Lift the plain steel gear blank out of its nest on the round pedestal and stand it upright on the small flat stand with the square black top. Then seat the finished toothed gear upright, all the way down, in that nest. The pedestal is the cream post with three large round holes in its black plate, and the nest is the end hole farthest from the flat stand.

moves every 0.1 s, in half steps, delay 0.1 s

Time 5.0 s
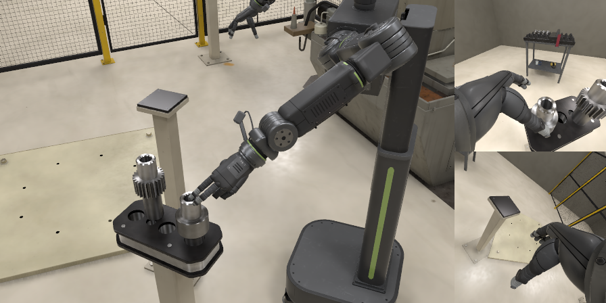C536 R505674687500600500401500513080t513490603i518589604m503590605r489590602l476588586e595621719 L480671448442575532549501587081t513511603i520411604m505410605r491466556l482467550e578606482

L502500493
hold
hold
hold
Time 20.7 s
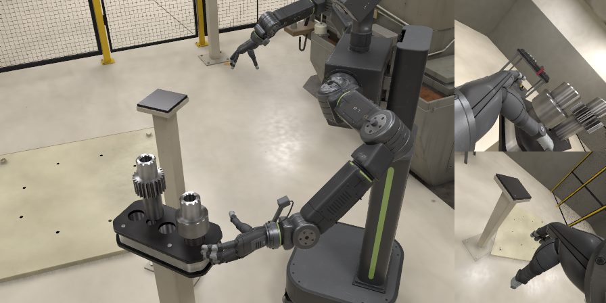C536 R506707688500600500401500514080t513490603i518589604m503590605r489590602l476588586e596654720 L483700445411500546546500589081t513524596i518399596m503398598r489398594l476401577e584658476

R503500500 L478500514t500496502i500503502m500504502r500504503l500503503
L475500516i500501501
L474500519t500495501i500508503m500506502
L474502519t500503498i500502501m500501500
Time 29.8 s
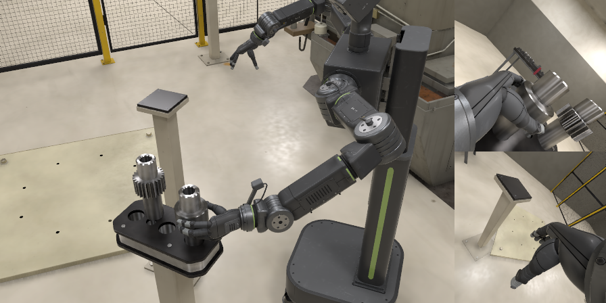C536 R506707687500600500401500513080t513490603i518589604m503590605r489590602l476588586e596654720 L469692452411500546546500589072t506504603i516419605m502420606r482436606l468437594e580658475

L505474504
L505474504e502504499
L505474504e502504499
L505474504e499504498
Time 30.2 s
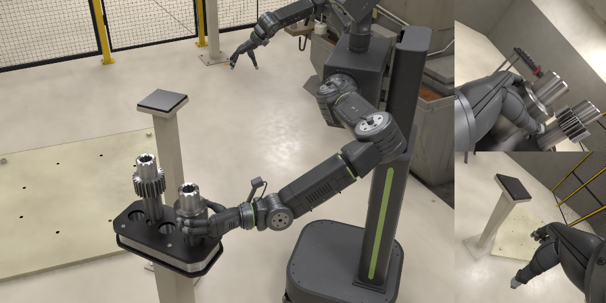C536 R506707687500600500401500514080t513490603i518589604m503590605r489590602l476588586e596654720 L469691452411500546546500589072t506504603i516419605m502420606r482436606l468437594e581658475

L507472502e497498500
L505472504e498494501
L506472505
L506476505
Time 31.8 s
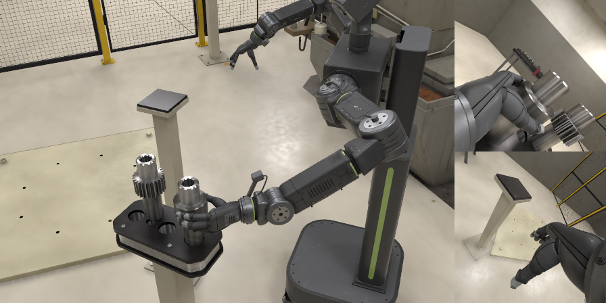C536 R506707687500600500401500513080t513490603i518589604m503590605r489590602l476588586e596654720 L469687452411500546546500589072t506504603i516419605m502420606r482436606l468436594e583657476

hold
L506484505
L506482505
L506476505
L508472507
L508470507
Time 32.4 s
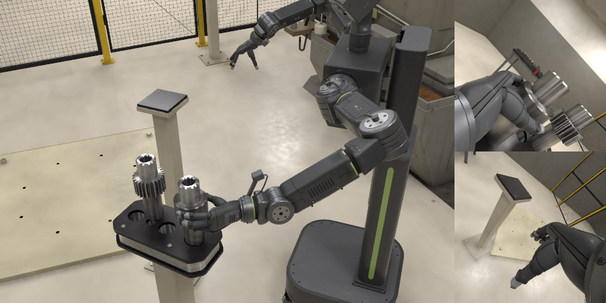C536 R506707687500600500401500514080t513490603i518589604m503590605r489590602l476588586e596654720 L469686452411500546546500589072t506504603i516419605m502420606r482436606l468436594e583657476

L506470505
L506470505
L506468505
L506468505
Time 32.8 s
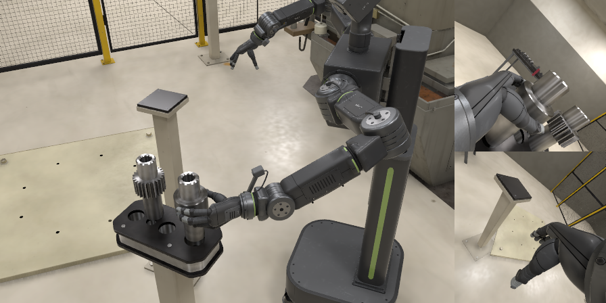C536 R506707687500600500401500514080t513490603i518589604m503590605r489590602l476588586e596654720 L470683452411500546546500589072t506504603i516419605m502420606r482436606l468436594e584655476

L506468505
L505472504
L505476504
L505480504
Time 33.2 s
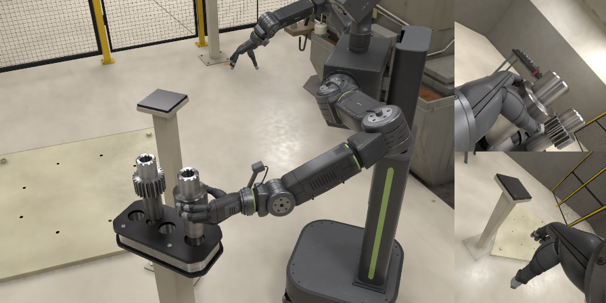C536 R506707687500600500401500513080t513490603i518589604m503590605r489590602l476588586e596654720 L470680452411500547547500589072t506504603i516419605m502420606r482436606l468436594e585654477

hold
hold
hold
L507486510
L509486516
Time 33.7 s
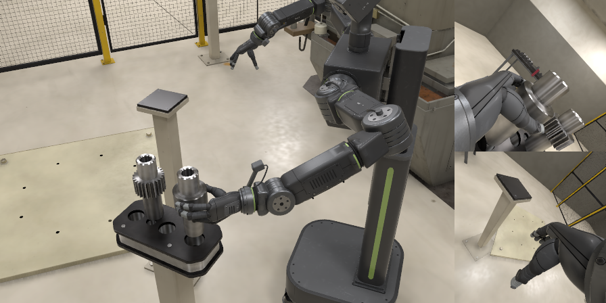C536 R506707687500600500401500513080t513490603i518589604m503590605r489590602l476588586e596654720 L470680452411500546546500589072t506504603i516419605m502420606r482436606l468436594e585654477

L512484523500502500500
L517482530
L518482539500504500500
L518484544
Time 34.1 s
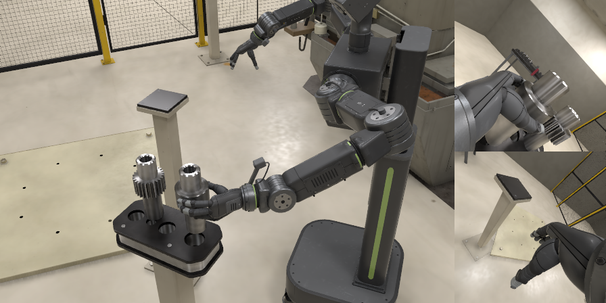C536 R506707687500600500401500514080t513490603i518589604m503590605r489590602l476588586e596654720 L471680455412500547547500588072t506504603i516419605m502420606r481436606l468436594e586654477

L518484551498504501500
L520486557498504501500
L517486564500506500500
L517486570500506500500
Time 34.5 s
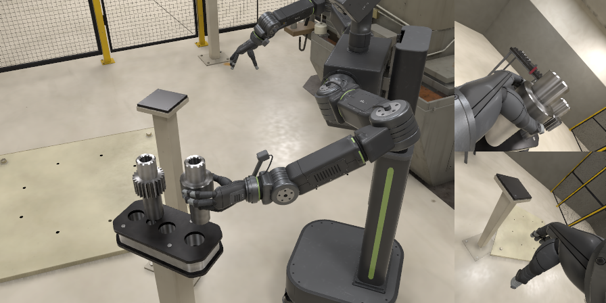C536 R506707687500600500401500514080t513490603i518589604m503590605r489590602l476588586e596654720 L473679463413500549549500587072t506504603i516419605m502420606r481436606l468436594e589652478

L513484578500506500500
L511486582500506500500
L508486588500508500500e496484505
L506484592498510501500e491484504
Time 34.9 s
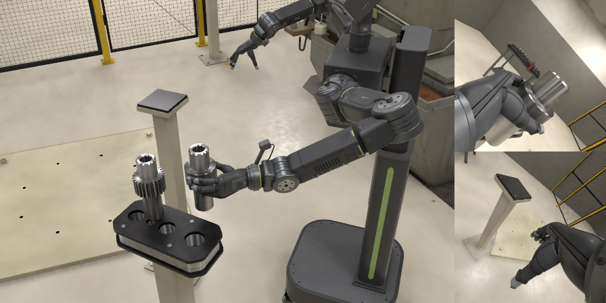C536 R506707687500600500401500514080t513490603i518589604m503590605r489590602l476588586e596654720 L474679475414500551551499586072t506504603i516419605m502420606r481436606l468436594e591648480

L497484594498510501500
L487486594500512500500
L471486596500512500500
L460488594500512500500
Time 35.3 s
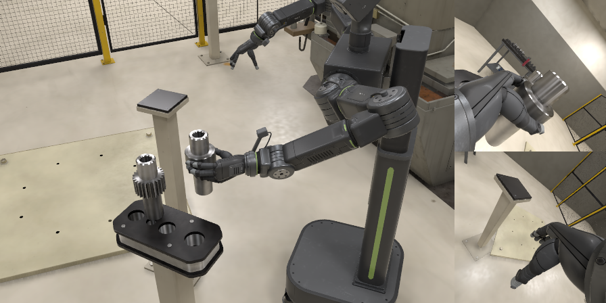C536 R506707687500600500401500514080t513490603i518589604m503590605r489590602l476588586e596654720 L473679491417500556556500583072t506504603i516419605m502420606r481436606l468436594e588645480

L450492594500512500500
L443494594500512500500e412512488
L437494596498512501500
L432492597498512501500
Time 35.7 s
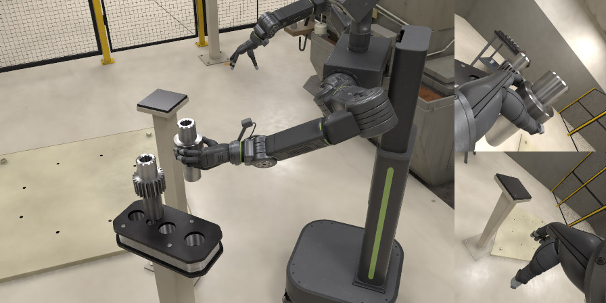C536 R506707687500600500401500513080t513490603i518589604m503590605r489590602l476588586e596654720 L463679507421500562562500579072t506504603i516419605m502420606r481436606l468436594e575644479

L434490596500512500500
L440488597500512500500
L451488598500512500500e416552500
L459488600498512501500e420562502
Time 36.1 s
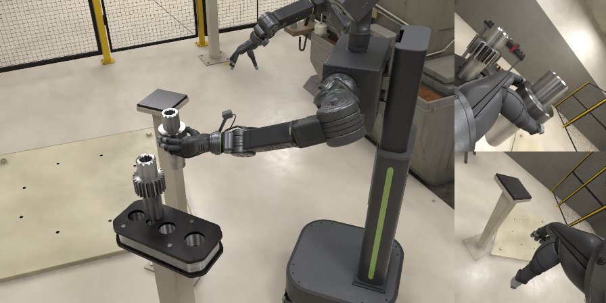C536 R505707687500600500401500514080t513490603i518589604m503590605r489590602l476588586e596654720 L451680523426501567567500574072t506504603i516419605m502420606r481436606l468436594e559649477

L462490600500510503500e421572504
L460490601500510503500e415578513
L459488602498510501500
L462486600498510501500
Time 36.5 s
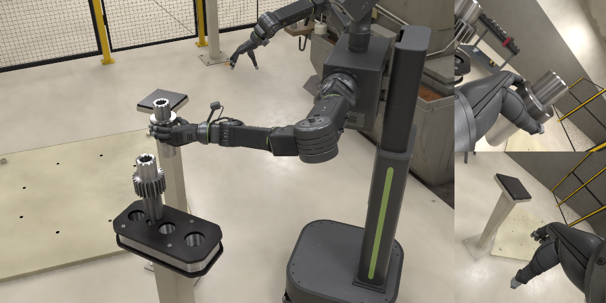C536 R506707687500600500401500514080t513490603i518589604m503590605r489590602l476588586e596654720 L443681540430501571571500570072t506504603i516419605m502420606r481436606l468436594e545660478

L474484579498508501500
L487484557500508503500
L494484539
R508496501e496500498 L498484534e472526516
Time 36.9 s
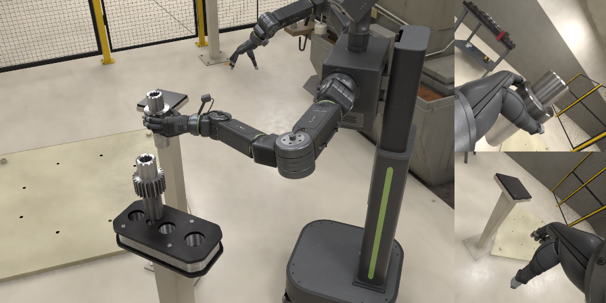C536 R505707688500600500401500513080t513490603i518589604m503590605r489590602l476588586e597654720 L437682553433501574574500567072t506504603i516419605m502420606r481436606l468436594e534673481

L497486532500504503500e469516515
L495486536498504501500e469508518
L491488552498506501500e456502525
L483488575498508501500e438502543
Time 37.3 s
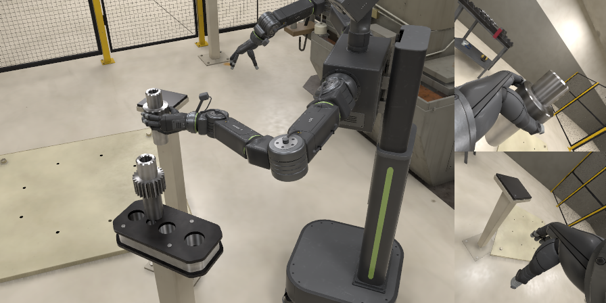C536 R506707688500600500401500513080t513490603i518589604m503590605r489590602l476588586e597654720 L435683558434501575575501566072t506504603i516419605m502420606r481436606l468436594e530677484

L476486595498510501500e424498556
L474486606498510501500e420498567
L475486608498510501500e422496573
L478484605500510503500e431500571
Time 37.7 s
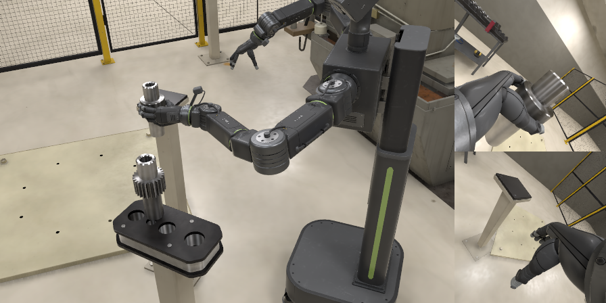C536 R506707688500600500401500514080t513490603i518589604m503590605r489590602l476588586e597654720 L430684574438502579579501562072t506504603i516419605m502420606r481436606l468436594e519677492

L480484604500510503500e433496577
L482486603501510502500e437484579
L484488603500508500500e438474585
Re494500499 L488486606500508500500e444466589
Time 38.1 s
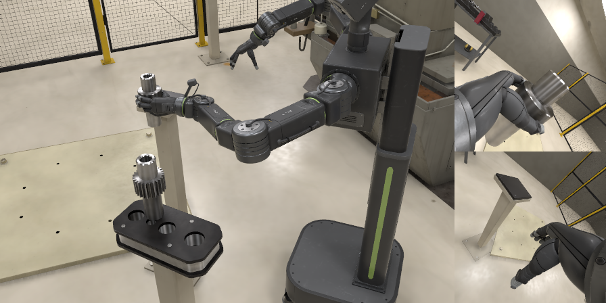C536 R506707688500600500401500513080t513490603i518589604m503590605r489590602l476588586e597654720 L425685591443501582582502557072t506504603i516419605m502420606r481436606l468436594e508677504

L495486608500508500500e448460595
L496486610501508502500e454458599
L497486611501508502500e458460605
L498484608501508502500e466470602
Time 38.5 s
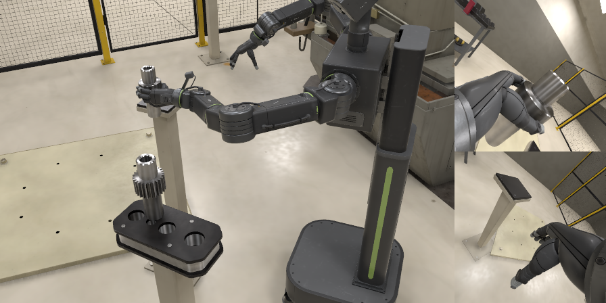C536 R506707688500600500401500514080t513490603i518589604m503590605r489590602l476588586e597654720 L423686609447501585585502553072t506504603i517419605m502420606r481436606l468436594e499671518

L500484604500508500500e472480600
L502486600500506500500e478492595
L506488595500506500500e482504593
L508490591500506500500e488504586
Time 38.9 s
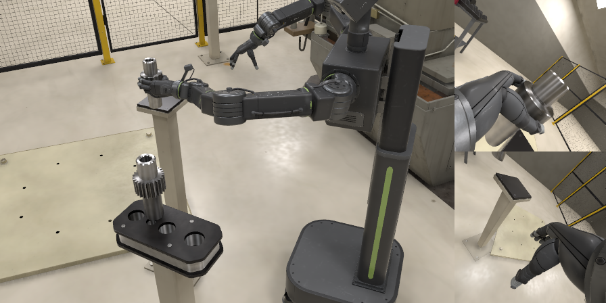C536 R506707688500600500401500514080t513490603i518589604m503590605r489590602l476588586e597654720 L422686627451502587587502549072t506504603i517419605m502420606r481436606l468436594e494668534

L507492584500506500500e492504583
L507490577501506502500
L507490570
L507490564503504500500
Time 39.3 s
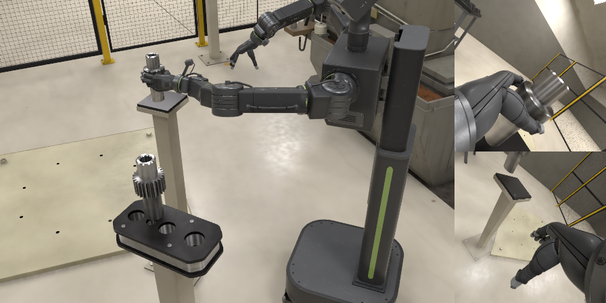C536 R506707688500600500401500514080t513490603i518589604m503590605r489590602l476588586e597654720 L422688642454502589589503546072t506504603i517419605m502420606r481436606l468436594e493669547

L509490556
L511488549502504499500
L512488541
L512484533
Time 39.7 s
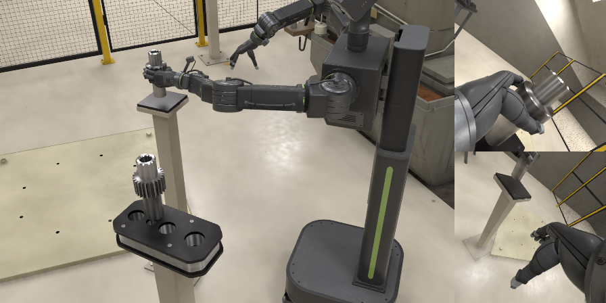C536 R506707688500600500401500514080t513490603i518589604m503590605r489590602l476588586e597654720 L422689652456502590590502544072t506504603i517419605m502420606r481436606l468436594e493671557

L511484524
L507484517
L507486510
L507486502500502500500
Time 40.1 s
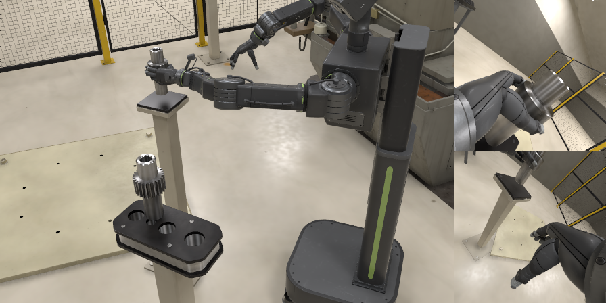C536 R506707688500600500401500514080t513490603i518589604m503590605r489590602l476588586e597654720 L423689657457502590590502543072t506504603i517419605m502420606r481436606l468436594e494672562

hold
hold
hold
L505484496
hold
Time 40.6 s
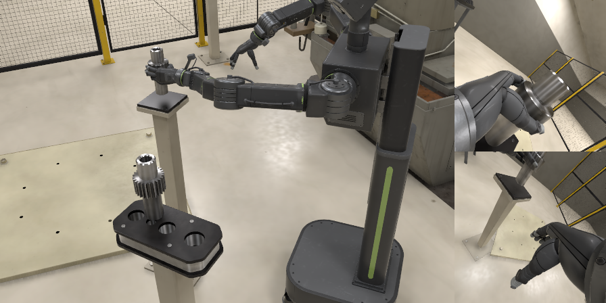C536 R506707688500600500401500513080t513490603i518589604m503590605r489590602l476588586e597654720 L423689658458502591591502542072t506504603i517419605m502420606r481436606l468436594e494672563

L505486496
L506490495
L506494495
L506496495
L505498496
L505500496
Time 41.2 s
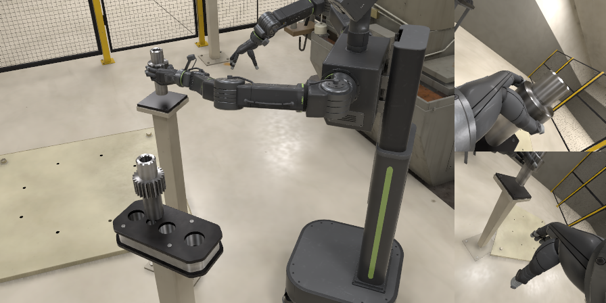C536 R506707688500600500401500513080t513490603i518589604m503590605r489590602l476588586e597654720 L423690658458502591591502542072t506504603i517419605m502420606r481436606l468436594e494672563

L506502495
L506500495
L506500495
L506498495
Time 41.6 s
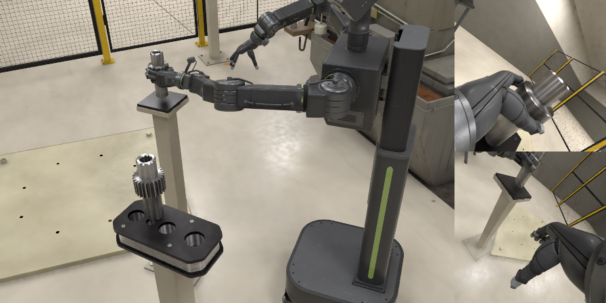C536 R506707688500600500401500513080t513490603i518589604m503590605r489590602l476588586e597654720 L423693658458502591591502542072t506504603i517419605m502420606r481436606l468436594e494674563

L506496495
L506494495
L506494495
L506494495
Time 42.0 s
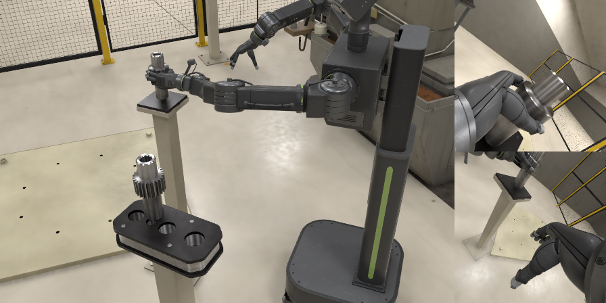C536 R506707688500600500401500513080t513490603i518589604m503590605r489590602l476588586e597654720 L423694658458502591591502542072t506504603i517419605m502420606r481436606l468436594e494675563

L506492495
L506492495
L506492495
L506492495
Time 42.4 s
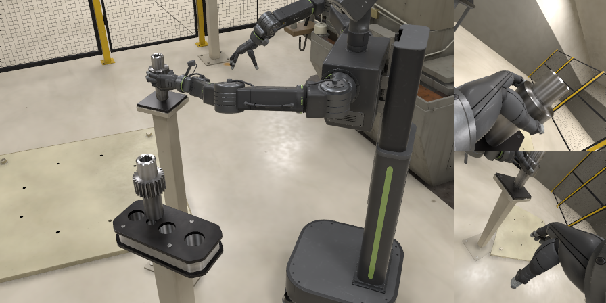C536 R506707688500600500401500513080t513490603i518589604m503590605r489590602l476588586e597654720 L423695657458502591591502542072t506504603i517419605m502420606r481436606l468436594e494676563

L506492495
hold
L505492496
hold
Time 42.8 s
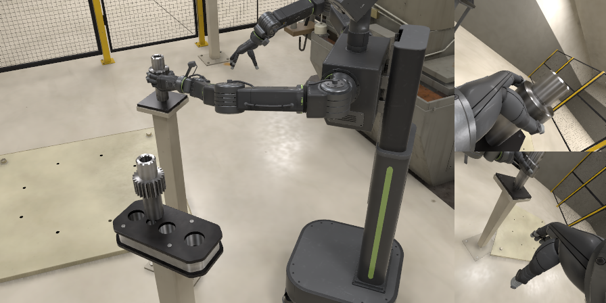C536 R506707688500600500401500513080t513490603i518589604m503590605r489590602l476588586e597654720 L423696657458502591591502542072t506504603i517419605m502420606r481436606l468436594e494676563

L504492499
L503492498
hold
L503492498
hold
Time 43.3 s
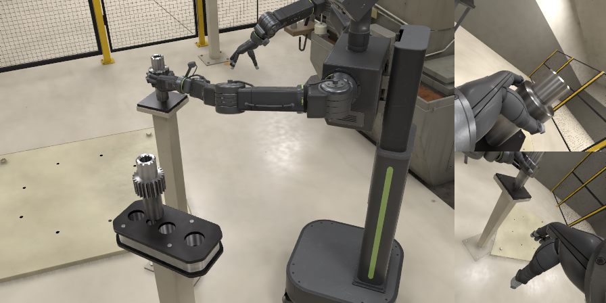C536 R506707688500600500401500513080t513490603i518589604m503590605r489590602l476588586e597654720 L423696657458502591591502542072t508504603i517419605m503420606r482436606l469437594e494676564

hold
L504494499
L504496499
hold
L506498501
L504500502
L504502502
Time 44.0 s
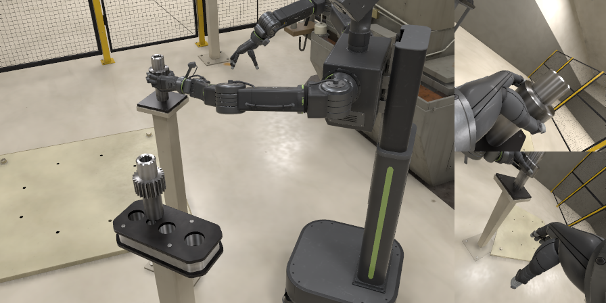C536 R506707688500600500401500513080t513490603i518589604m503590605r489590602l476588586e597654720 L423697657457501590590503543072t508504603i518419605m503420606r483436606l469437594e494677564

L504504502
L506506501
L504506502
L504506502500500497500
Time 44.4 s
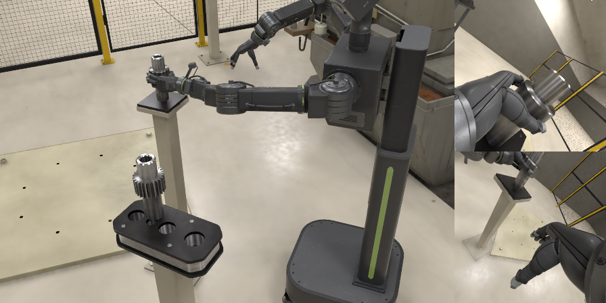C536 R506707688500600500401500513080t513490603i518589604m503590605r489590602l476588586e596654720 L423697657457501590590503543072t510504603i518419605m504420606r483436606l470437595e494677564

hold
hold
L504516505500500497500t502489500i500506501m500509500r502506499l500503500
Lt500496500i500502500m500503500r501502500l500501500
L506518505t499500500i500499500m500499500r500499500l500499500
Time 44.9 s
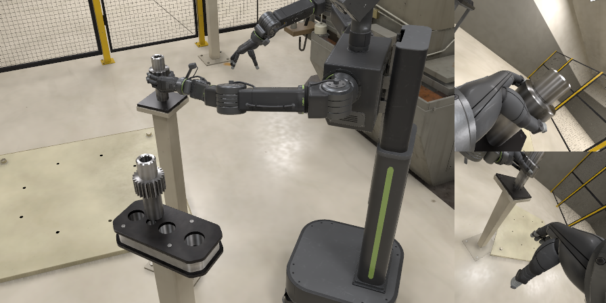C536 R506707688500600500401500514080t513490603i518589604m503590605r489590602l476588586e596654720 L423697657457501590590504543072t511504604i519419605m504420606r484436606l471437595e494678565

Lt498501500i499499500r499498500l499498500
Lt498502500i499499500m500498500r499498499l498498500
L505510504t499503500i500499501m500498500r500498499l498499500
Lt500505499i500498500m499494500r502496498l497491497
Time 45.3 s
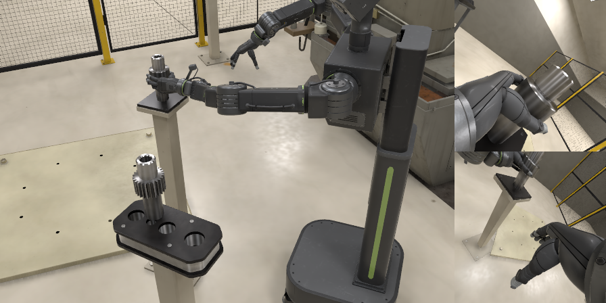C536 R506707688500600500401500514080t513490603i518589604m503590605r489590602l476588586e596654720 L423699658457501590590503543077t511506603i518416605m504418606r484434606l471434594e494679566

Lt501508498i500491497m499489498r503491497l501477491
Lt502511494i499490494m499486494r502484497l503472487
Lt503514492i499482487m500484490r503480498l502476485
Lt501510493i498482486m500489493r503480496l502486489
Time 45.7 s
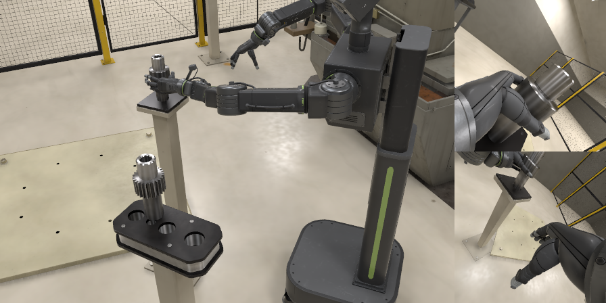C536 R506707688500600500401500513080t513490603i518589604m503590605r489590602l476588586e596654720 L424699658457501590590503543081t511515601i518407603m504407604r486425603l472415587e495679566

Li500489491m500493496r503480492l503493494
L502500496i500500499r502487493l502495495
Li501505504r501492495
Lr500496497
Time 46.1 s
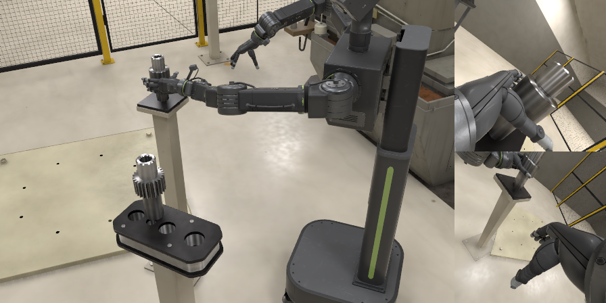C536 R506707688499600500401500514080t513490603i518589604m503590605r489590602l476588586e596654720 L424700658457501590590503543081t513525594i517392591m503396597r489400596l475402578e495679566

Li500502502r500497498l500498498
hold
hold
hold
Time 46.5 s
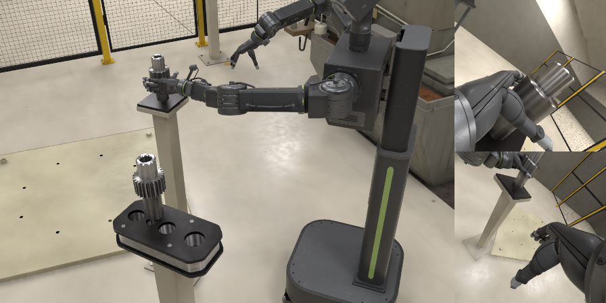C536 R506707688500600500401500513080t513490603i518589604m503590605r489590602l476588586e596654720 L424700658457502590590502543081t512525594i518396595m503396596r490396593l476400576e495679566

L502498496
L501500494
L498502491
hold
hold
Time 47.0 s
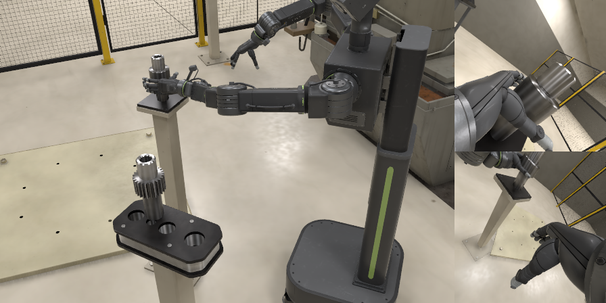C536 R506707688499600500401500513080t513490603i518589604m503590605r489590602l476588586e596654720 L424700658457502590590503543081t512525594i518396595m503396596r490395593l476399575e494679565

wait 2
L502498493
L506496488
L510496483
L512496479
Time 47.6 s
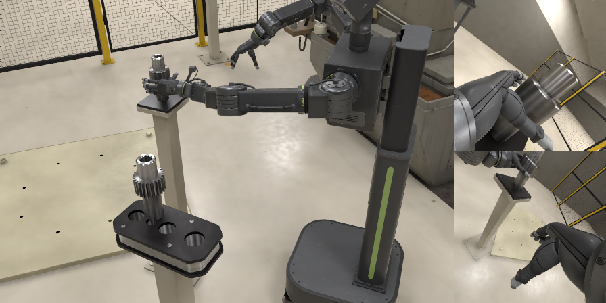C536 R506707688500600500401500513080t513490603i518589604m503590605r489590602l476588586e596654720 L424700657457502590590502543081t512525594i518396595m503396596r490395593l476399575e494679564

L514496472
L519494466
L522494459
L524492452
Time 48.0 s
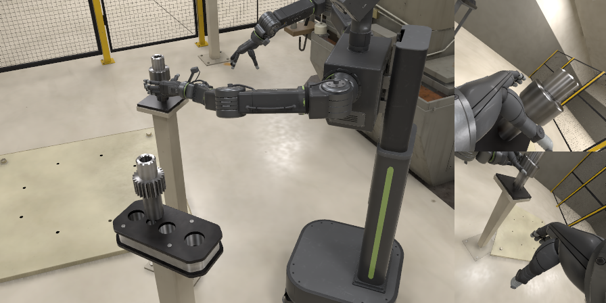C536 R506707688500600500401500513080t513490603i518589604m503590605r489590602l476588586e596654720 L426700653457502590590502543081t512525594i518396595m503396596r490395593l476399575e493678559

L525492447
L523492441
L524492435
L522490429501498502500
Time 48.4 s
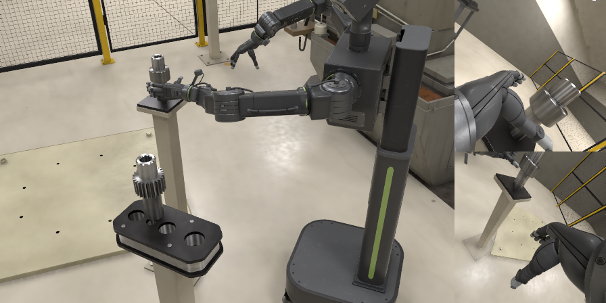C536 R506707688500600500401500513080t513490603i518589604m503590605r489590602l476588586e596654720 L430699644457502590590502543081t512525594i518396595m503396596r490395593l476399575e493676550

L519488421503496500500
L516486414502494499500
L516488407502492499500
L515488402500492500500
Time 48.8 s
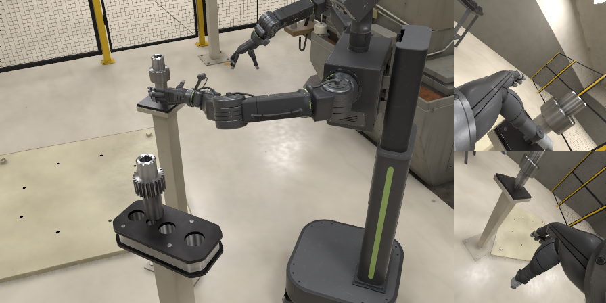C536 R506707688500600500401500513080t513490603i518589604m503590605r489590602l476588586e596654720 L433697632455501589589502545081t512525594i518396595m503396596r490395593l476399575e494674537

L512488399501492502500
L510484396503492500500
L507484395502490499500
L506486396502490499500e536490421
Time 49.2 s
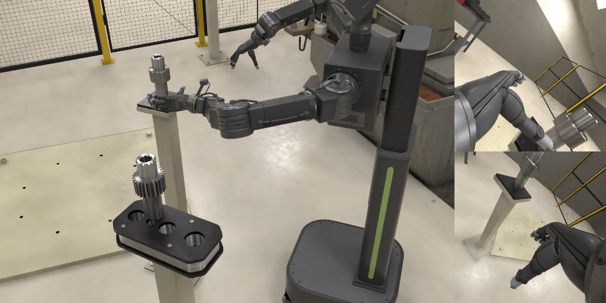C536 R506707688500600500401500513080t513490603i518589604m503590605r489590602l476588586e596654720 L435696615451501587587502549081t512525594i518396595m503396596r490395593l476399575e498673523

L506488396502492499500e540492426
L508490397501492502500
L511490400501492502500
L512490402502490499500
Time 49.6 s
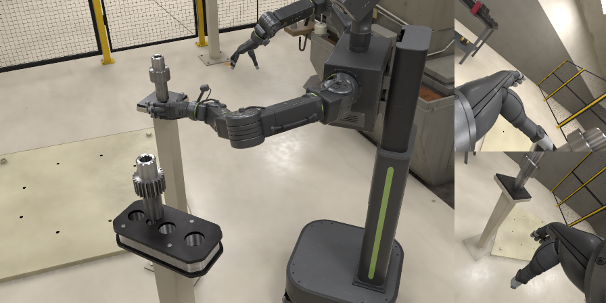C536 R506707688500600500401500513080t513490603i518589604m503590605r489590602l476588586e596654720 L436694597446501584584501554081t512525594i518396595m503396596r490395593l476399575e504672509

L516490404502488499500
L522492405500486500500
L526494404500486500500
L528494403501486502500
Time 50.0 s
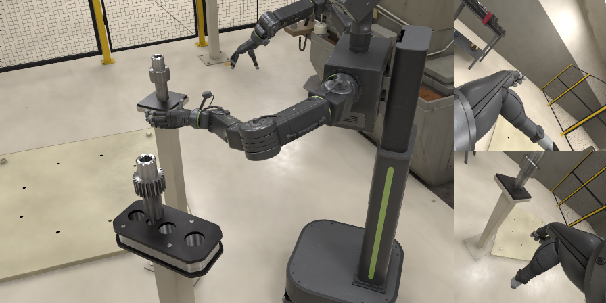C536 R506707688500600500401500513080t513490603i518589604m503590605r489590602l476588586e596654720 L438692581441501580580500559081t512525594i518396595m503396596r490395593l476399575e514672497

L532492402501484502500
L535490402501484502500
L536488404500484500500
L536488404500484500500
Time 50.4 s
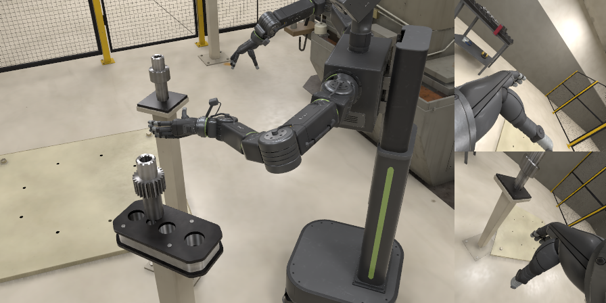C536 R506707688500600500401500513080t513490603i518589604m503590605r489590602l476588586e596654720 L442691564434500575575500566081t512525594i518396595m503396596r490395593l476399575e526675486

L536490404500484500500
L535492402500484500500
L536492404500484500500
L538492407501484502500
